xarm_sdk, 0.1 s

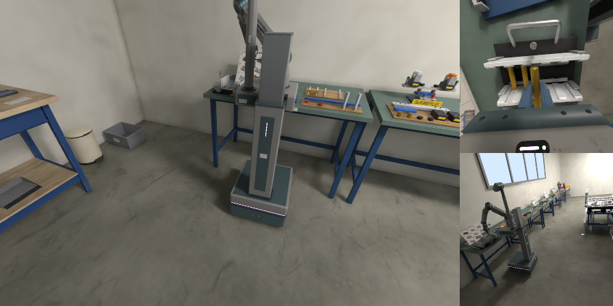R 388 251 122, 0 0 -100, -100 8 0, 15. Base. Camera -1295 -133 569, 78 26 -57, 31 -95 0
arm.set_servo_cartesian([388.0, 250.6, 122.1, 180.0, 0.1, -94.6])
arm.set_gripper_position(118)
base.move(0.0, 0.0, 0.0)

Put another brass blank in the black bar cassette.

arm.set_servo_cartesian([386.9, 249.0, 116.9, 180.0, 0.1, -94.6])
arm.set_gripper_position(2)
base.move(0.1, 0.1, 0.0)
